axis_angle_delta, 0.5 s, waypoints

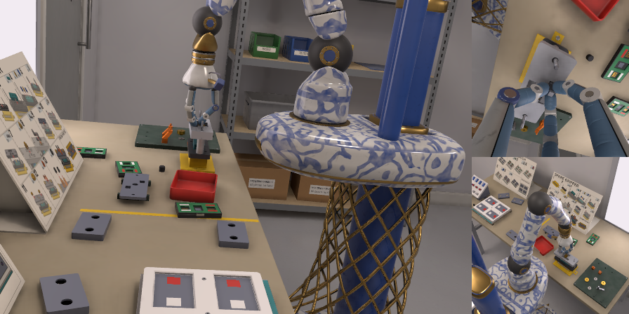R 374 -58 117, 0 -4 -100, 99 -14 1, 7, tips 0 -11 145, 11 6 147, -10 6 147. Base. Camera 570 1261 426, -22 -93 -29, -97 20 12

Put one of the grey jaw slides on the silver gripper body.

position: 0.0 0.0 0.0; rotation: 0.15 0.93 -0.33 0.1; gripper: 0.9; thumb: 0.0 -0.1 0.0; index: 0.1 0.1 0.0; middle: -0.1 0.1 0.0
